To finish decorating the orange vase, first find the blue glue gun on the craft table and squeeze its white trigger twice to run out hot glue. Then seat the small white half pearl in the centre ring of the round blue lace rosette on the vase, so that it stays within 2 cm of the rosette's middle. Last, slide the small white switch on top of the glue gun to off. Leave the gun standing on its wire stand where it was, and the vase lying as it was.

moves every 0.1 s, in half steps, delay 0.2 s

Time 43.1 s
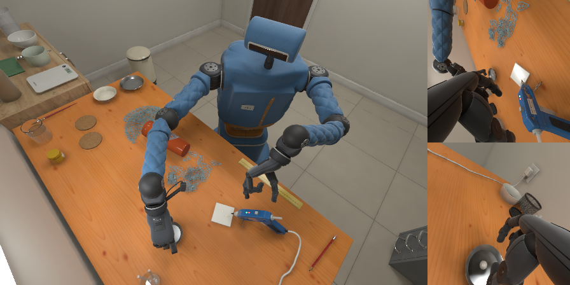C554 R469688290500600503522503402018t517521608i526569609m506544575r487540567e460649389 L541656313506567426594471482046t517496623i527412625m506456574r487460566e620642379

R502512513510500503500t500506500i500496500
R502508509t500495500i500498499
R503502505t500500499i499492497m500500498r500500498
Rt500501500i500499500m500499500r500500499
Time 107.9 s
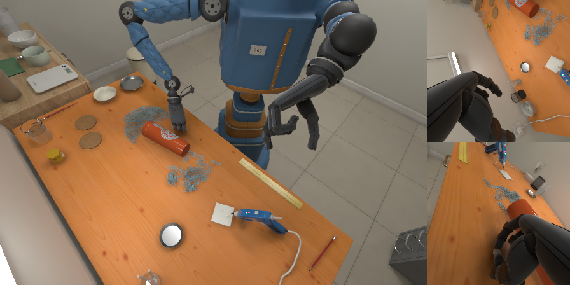C554 R467696416500600500518500402002t517532607i525558609m506545563r486543557e421593475 L541586315506565424594471483046t517496623i527412625m506456574r487460566e593563411

R503496503495500503500
R503496503495500505500
R503496503492500506500
R501496502491500508500
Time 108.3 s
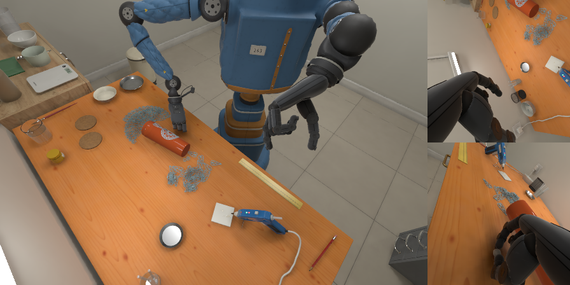C554 R467696416498600497518498402002t517532607i525558609m506545563r486543557e421593475 L541586315506565424594471483046t517496623i527412625m506456574r487460566e593563411

R503498503491500508500
R503498503490500506500
R503496503490500506500
R503494503490500507500
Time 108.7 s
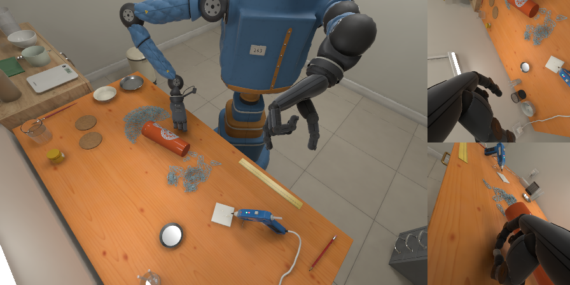C554 R467696416493599490519492402002t517532607i525558609m506545563r486543557e421594476 L541586315506565424594471483046t517496623i527412625m506456574r487460566e593563411

R501496504490500507500
R501498504491500508500
R501496502491500508500
R503496503490500507500
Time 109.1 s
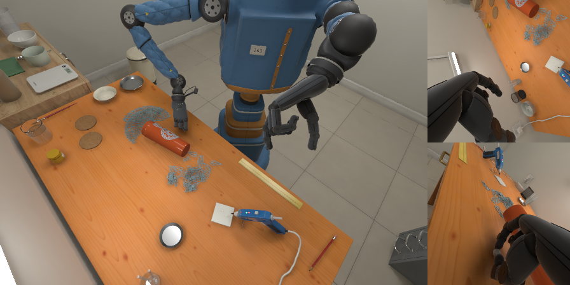C554 R467696416487598483519486403002t517532607i525558609m506545563r486543557e421596476 L541586316506565424594471483046t517496623i527412625m506456574r487460566e593563411

R503498503490500507500
R503498503492500506500
R501496502492500506500
R501496502490500507500
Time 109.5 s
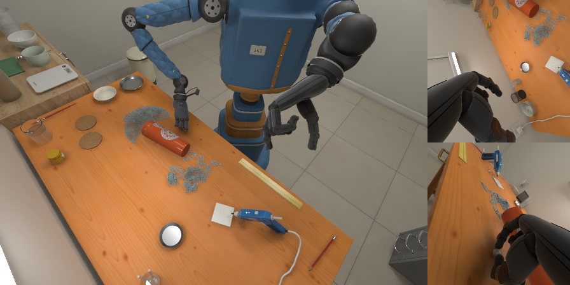C554 R467696416482595476520479404002t517532607i525558609m506545563r486543557e422598476 L541586316506565424594471483046t517496623i527412625m506456574r487460566e593563411

R503496503490500507500
R503496503490500507500
R503496503490500507500
R503496503491500508500
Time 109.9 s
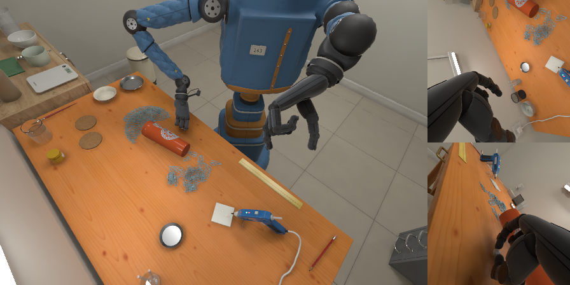C554 R467695416478592469521474406002t517532607i525558609m506545563r486543557e422601476 L541586316506565424594471483046t517496623i527412625m506456574r487460566e593563411

R503498503491500508500
R501498502490500506500
R501496502490500506500
R503496503491500508500
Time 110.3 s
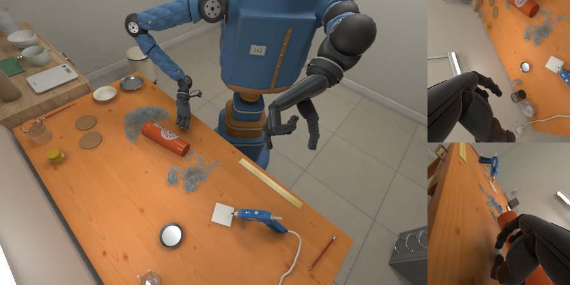C554 R467695416472588462523468408002t517532607i525558609m506545563r486543557e423604476 L541586316506565424594471483046t517496623i527412625m506456574r487460566e593563411

R503498503492500506500
R501498502493500504500
R501496502495500505500
hold
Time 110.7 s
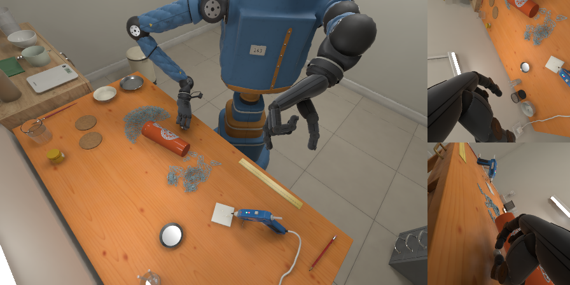C554 R467695416469585457524464410002t517532607i525558609m506545563r486543557e424606477 L541586316506565424594471483046t517496623i527412625m506456574r487460566e593563411

R501498502
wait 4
R502496501
hold
R501496498
Rt502507498i499493496
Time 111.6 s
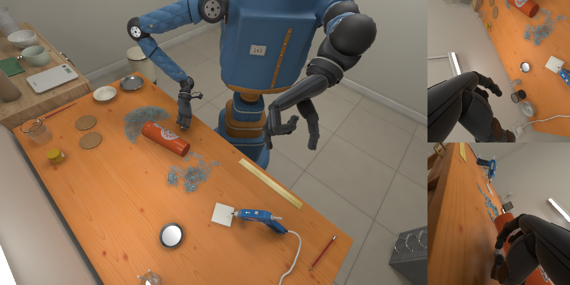C554 R467695416468584457525463410002t517532607i525558609m506545563r486543557e424607477 L541586316506565424594471483046t517496623i527412625m506456574r487460566e593563411

hold
R501496502
hold
hold
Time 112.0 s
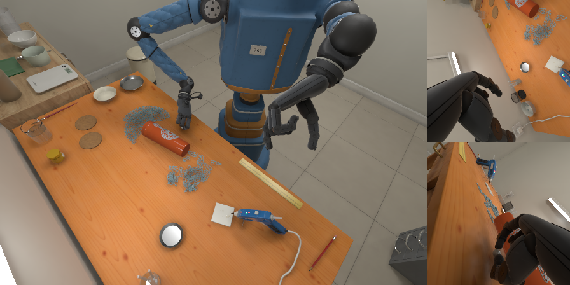C554 R467695415468584457525463410002t517532608i525557609m506545563r486543557e424607477 L541586316506565424594471483046t517496623i527412625m506456574r487460566e593563411

R500494500
R499492496
R500490494
R500488494
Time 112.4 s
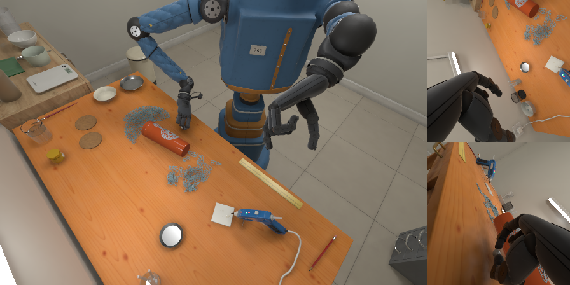C554 R467694415468584457525463410002t517532608i525557609m506545563r486543557e424606477 L541586316506565424594471483046t517496623i527412625m506456574r487460566e593563411

R498486493
R498486493
R498488493
R498488491
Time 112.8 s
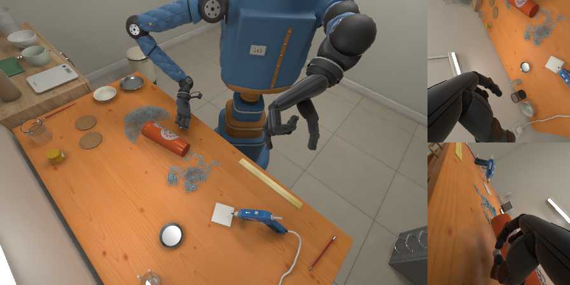C554 R466692413468584457525463410002t517532608i525557609m506545563r486543557e423605476 L541586316506565424594471483046t517496623i527412625m506456574r487460566e593563411

R498486491498500501500
R498486491
R498486493
R496486493
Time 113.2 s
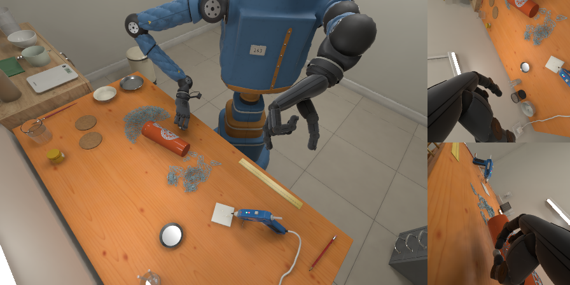C554 R465689410468584456525463411002t517532608i525557609m506545563r486543557e423603476 L541586316506565424594471483046t517496623i527412625m506456574r487460566e593563411

R496486493
R498486493
R500486494
R498486493
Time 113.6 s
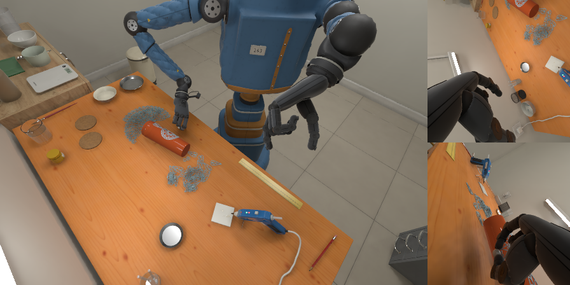C554 R464687409468584456525463411002t517532608i525557609m506545563r486543557e422601476 L541586316506565424594471483046t517496623i527412625m506456574r487460566e593563411

R496486493
R496486493
R498486493
R497486495
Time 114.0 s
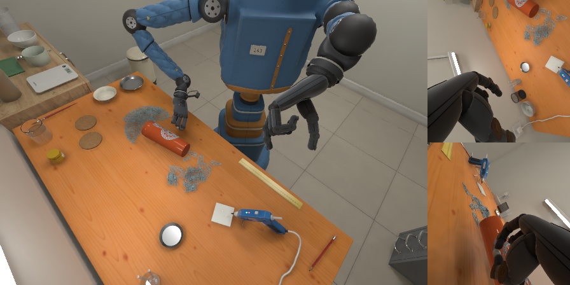C554 R463685407468584456525463411002t517532608i525557609m506545563r486543557e422599476 L541586316506565424594471483046t517496623i527412625m506456574r487460566e593563411

R497486495
R495486495
R496484493
R496486493
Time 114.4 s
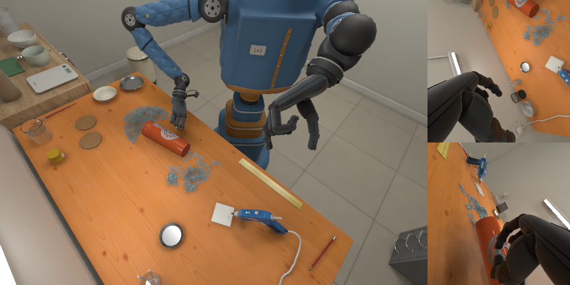C554 R462682405468584456525463411002t517532608i525557609m506545563r486543557e422597476 L541586316506565424594471483046t517496623i527412625m506456574r487460566e593563411

R496486493
R496486493
R496488493
R496490493
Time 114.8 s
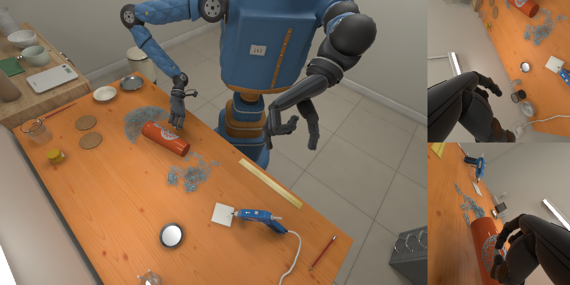C554 R461680403468584456525463411002t517532608i525557609m506545563r486543557e421595476 L541586315506565424594471483046t517496623i527412625m506456574r487460566e593563411

R494490490
R494492490
R494496490
R493496490t502508496i500494496
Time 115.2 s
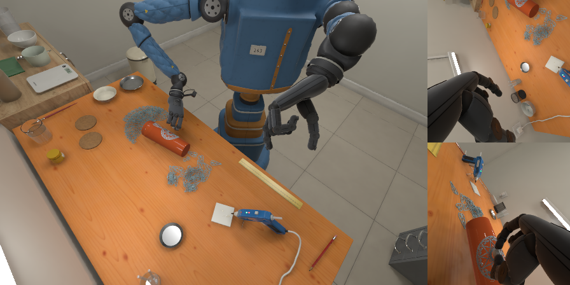C554 R459679400468584456525463411002t517532608i525557609m506545563r486543557e421593476 L541586315506565424594471483046t517496623i527412625m506456574r487460566e593563411

R495498488
R496498491
R498500493
R499500496
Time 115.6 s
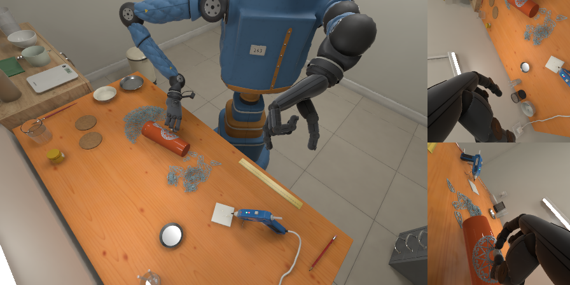C554 R458679398468584456525463411002t517532608i525557609m506545563r486543557e421594475 L541586315506565424594471483046t517496623i527412625m506456574r487460566e593563411

R501498498
hold
hold
hold
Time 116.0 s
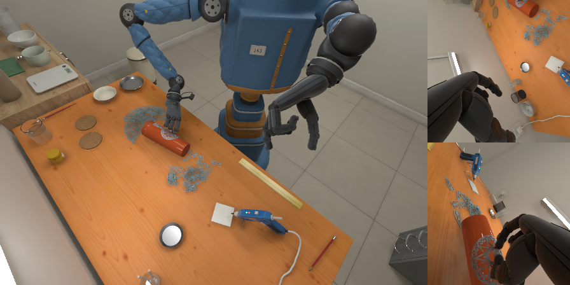C554 R458679397468584456525463411002t517532608i525557609m506545563r486543557e421594475 L541586315506565424594471483046t517496623i527412625m506456574r487460566e593563411

R500498500
R500500500
R500500500
R498502499
R499502498
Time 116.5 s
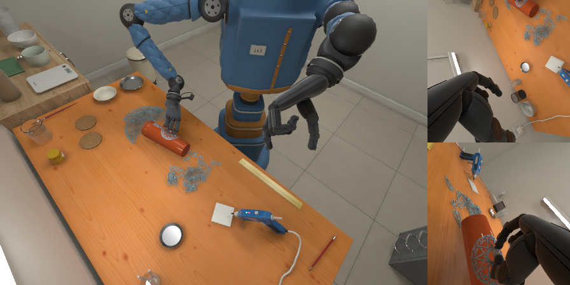C554 R457680397468584456525463411002t517532608i525557609m506545563r486543557e421594475 L541586315506565424594471483046t517496623i527412625m506456574r487460566e593563411

R499500498
R498500499
R500500500
hold
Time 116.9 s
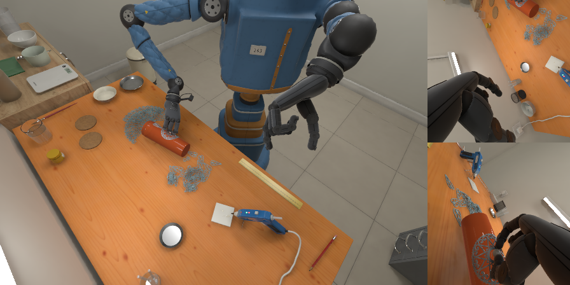C554 R456681396468584456525463411002t517532608i525557609m506545563r486543557e421595475 L541586315506565424594471483046t517496623i527412625m506456574r487460566e593563411

R500498500
hold
hold
hold
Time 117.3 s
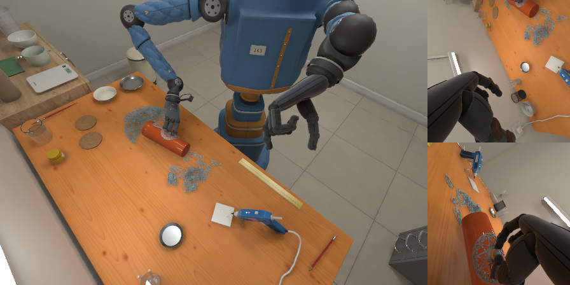C554 R456681396468584456525463411002t517532608i525557609m506545563r486543557e421595475 L541586315506565424594471483046t517496623i527412625m506456574r487460566e593563411

Rt501504498i500497499
Rt499500500i500499500
Rt500499500i500501500
Rt500498500i500502500
Rt500497500i500503500
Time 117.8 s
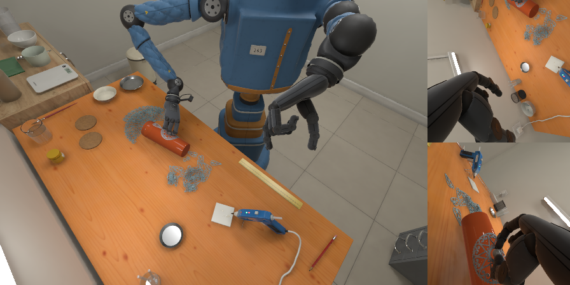C554 R456681396468584456525463411002t517532608i525557609m506545563r486543557e421595475 L541586315506565424594471483046t517496623i527412625m506456574r487460566e593563411

Ri500504500m500500502r500499501
hold
hold
Rr500500501
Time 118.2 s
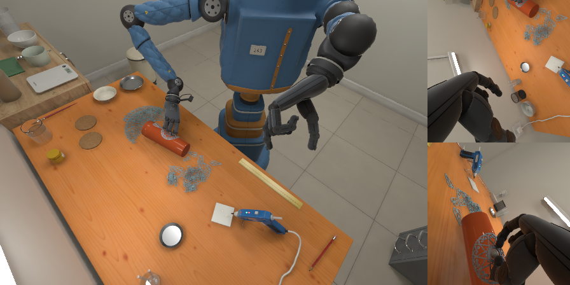C554 R456681396468584456525463411007t517530608i525561609m506545565r487542557e421595475 L541586315506565424594471483046t517496623i527412625m506456574r487460566e593563411

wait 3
R503496503
R505492505
R506486510t501501500m500499503r500499503
R509480513m500499505r500499505
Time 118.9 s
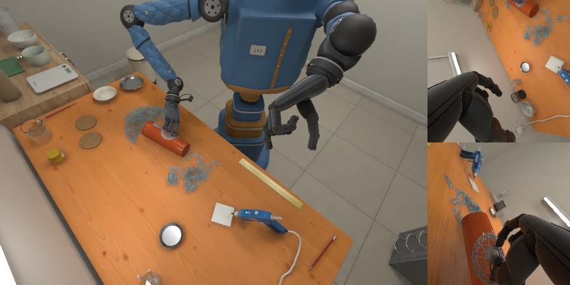C554 R457681396468584456525463411008t517529608i525562609m506545565r487542558e421595475 L541586315506565424594471483046t517496623i527412625m506456574r487460566e593563411

R512470516m500500506r500499506
R513460514501500498500t500501500m500500506r500500505
R507442506502502494500r500500503
R497428495503504490500
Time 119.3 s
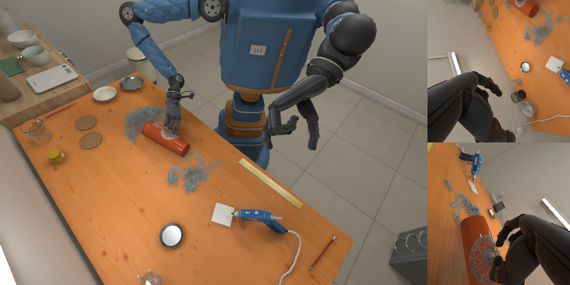C554 R458675399468584456525463411006t517530608i525562609m506544572r487540565e421590476 L541586315506565424594471483046t517496623i527412625m506456574r487460566e593563411

R490416483506504487500m500500501
R485410473506504485500r500500501e505432526
R479412465504504485500m500500501e507438527
R470416458504504485500e506446523
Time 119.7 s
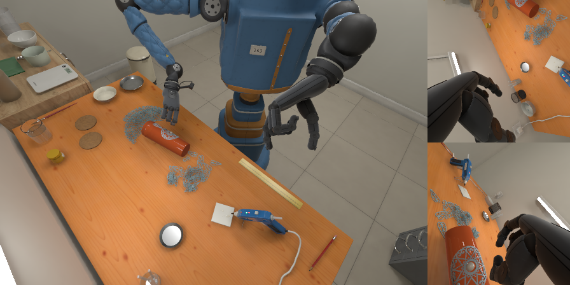C554 R457660396474588460520464409006t517530608i525562609m506544574r487541566e420575480 L541586315506565424594471483046t517496623i527412625m506456574r487460566e593562411

R466420453507504483500e509456513
R467420449505504483500e509460505
R470420452504506485500e512456495
R470416458504506485500e518442488
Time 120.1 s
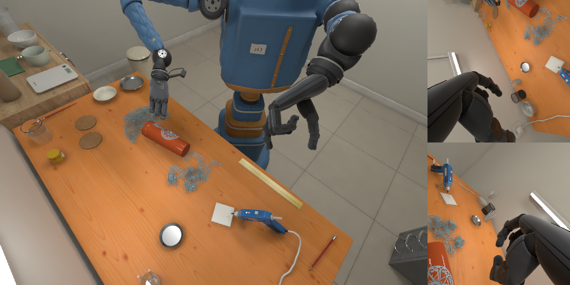C554 R450641385485592465512466407006t517531608i525562609m506544575r487541567e422564484 L541586316506565424594471483046t517496623i527412625m506456574r487460566e593562411

R475412464505504483500e528424483
R478410469505504483500e540408476
R483416472504504487500e552404471
R488428478503504488500e557412468
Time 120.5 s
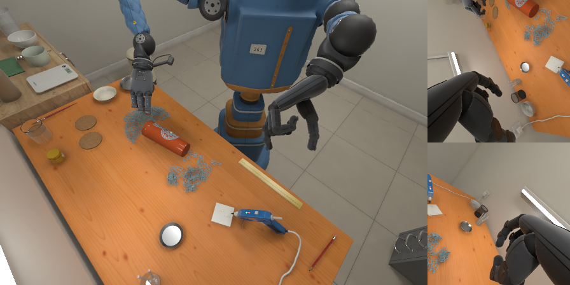C554 R444623376495595469504469405006t517531608i525562609m506544575r487541567e428547480 L541586315506565424594471483046t517496623i527412625m506456574r487460566e593562411

R495456488500502492500e540450478
Re515488492
R499498504
hold
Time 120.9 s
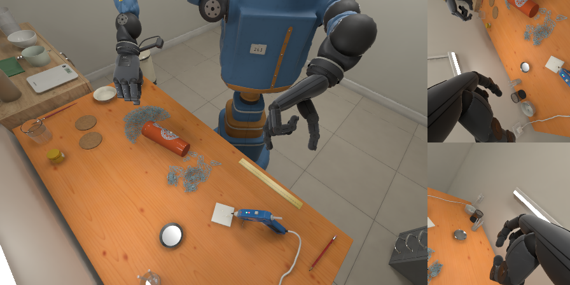C554 R442613372500596471501471404006t517531608i525562609m506544575r487541567e435534476 L541586315506565424594471483046t517496623i527412625m506456574r487460566e593562411

hold
R503496503
hold
R503496505
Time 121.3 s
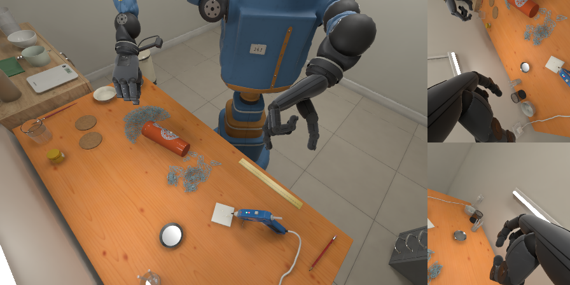C554 R442613372500595470501470405006t517531608i525562609m506544575r487541567e435535476 L541586315506565424594471483046t517496623i527412625m506456574r487460566e593562411

hold
hold
hold
R503500503 L504502507e509524490
R503510503e500512492 L505512505e513540485
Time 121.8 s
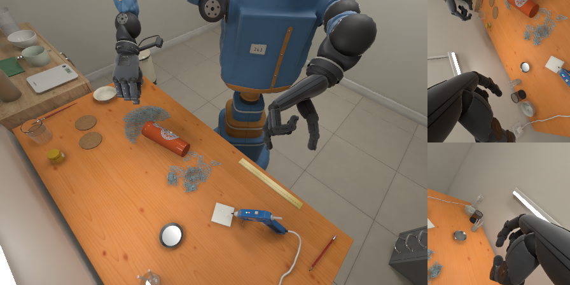C554 R442613373500595470501470405006t517531608i525562609m506544575r487541567e435535477 L541586315506565424594471483046t517496623i527412625m506456574r487460566e593562411

R502522501502500501500e500524492 L507526504e511554482
R502534501e498538493 L505536505e509566482
R502544501e493550496 L505546505e510576480
R501548502e488558497 L503550503e509576482
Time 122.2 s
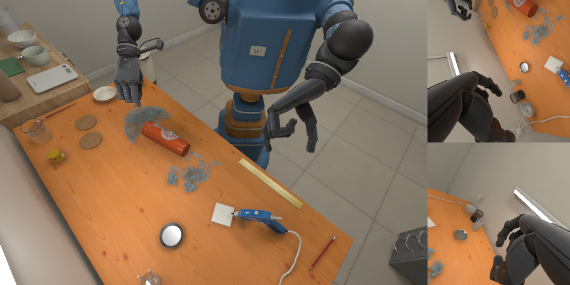C554 R442617373500596471501471404006t517531608i525562609m506544575r487541567e435540476 L541591315506565424594471483046t517496623i527412625m506456574r487460566e596574407

R503542503e493552496 L503544505e506566485
R503536503e497544495 L505538505e504558487
R503532503e500538494 L505534505e501550488
R501532502e500538494 L503534503e501546490
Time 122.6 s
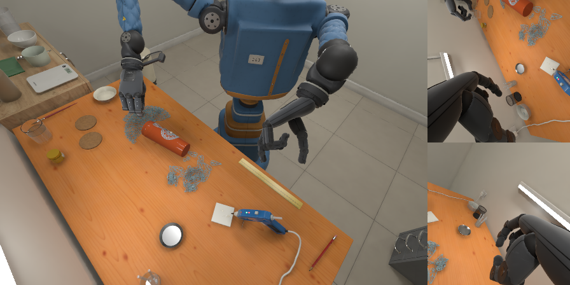C554 R442628372500596471501471404006t517531608i525562609m506544575r487541567e433551476 L541601315506565424594471483046t517496623i527412625m506456574r487460566e598590403

R501534502e499542496 L503536503e501548488
R501536502e500540494 L503536505e501550488
R501532502e502536494 L503532505e501546488
R503532503e500538494 L503532505e501546488
